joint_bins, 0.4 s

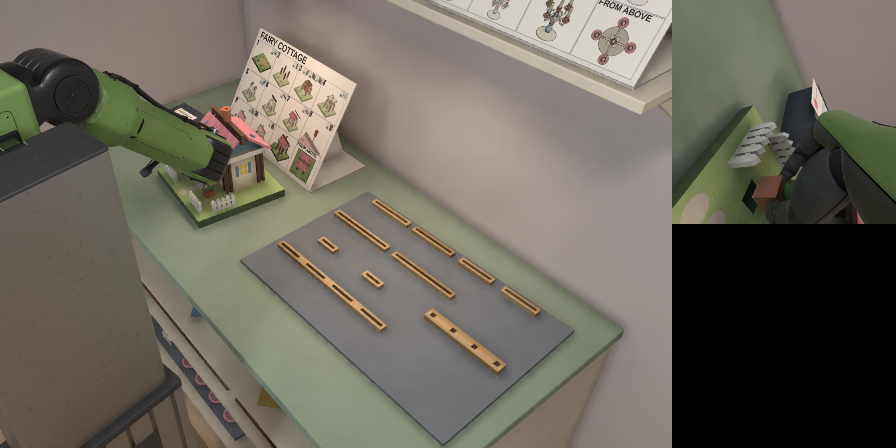R joints -7 45 75 -41 22, 402 -606 880, -12 -53 -84, 96 -27 3, 11, tips 15 28 124, 15 62 125, 6 45 63, -10 44 55. Torso joints 852. Base. Camera -795 213 1859, 50 -58 -64, -76 -66 1

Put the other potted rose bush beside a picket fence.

129 127 127 129 127 0 128 128 128 128 128 128 128 128 128 128 128 128 128 128 128 128
